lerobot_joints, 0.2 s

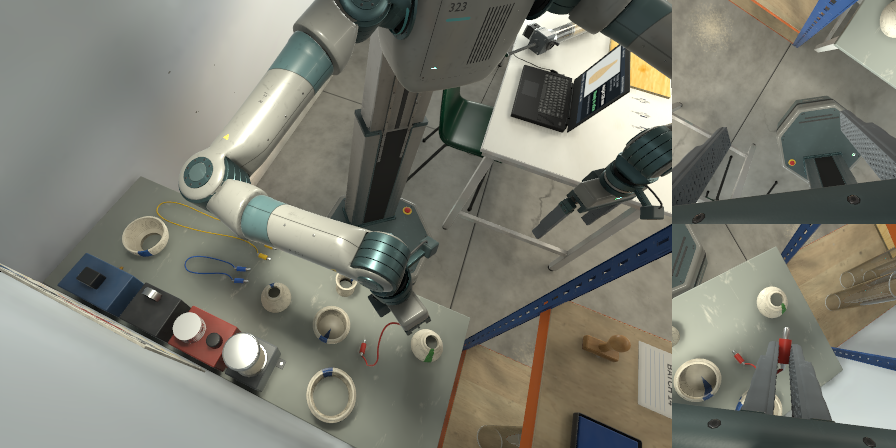R joints 51 54 -51 110 76 -82 -55, 599 -269 333, 19 32 -93, 96 16 25, 14. L joints 74 41 -82 123 -101 95 -99, 494 169 336, 0 0 -100, 0 -100 0, 128. Torso joints 930. Base. Camera 718 -484 1034, -46 17 -87, 28 96 4
{"right_j1.pos": 51.5, "right_j2.pos": 53.9, "right_j3.pos": -51.1, "right_j4.pos": 110.4, "right_j5.pos": 76.0, "right_j6.pos": -81.5, "right_j7.pos": -54.5, "right_grip.pos": 11, "left_j1.pos": 74.3, "left_j2.pos": 41.0, "left_j3.pos": -81.7, "left_j4.pos": 123.0, "left_j5.pos": -101.2, "left_j6.pos": 94.6, "left_j7.pos": -99.4, "left_grip.pos": 100, "t1.pos": 929.7, "forward.pos": 0.0, "left.pos": 0.0, "turn_left.pos": 0.0}

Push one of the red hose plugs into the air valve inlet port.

{"right_j1.pos": 51.6, "right_j2.pos": 55.4, "right_j3.pos": -48.6, "right_j4.pos": 116.7, "right_j5.pos": 70.8, "right_j6.pos": -81.7, "right_j7.pos": -35.6, "right_grip.pos": 0, "left_j1.pos": 74.3, "left_j2.pos": 41.0, "left_j3.pos": -81.7, "left_j4.pos": 123.0, "left_j5.pos": -101.2, "left_j6.pos": 94.6, "left_j7.pos": -99.3, "left_grip.pos": 100, "t1.pos": 929.7, "forward.pos": 0.0, "left.pos": 0.0, "turn_left.pos": 0.0}
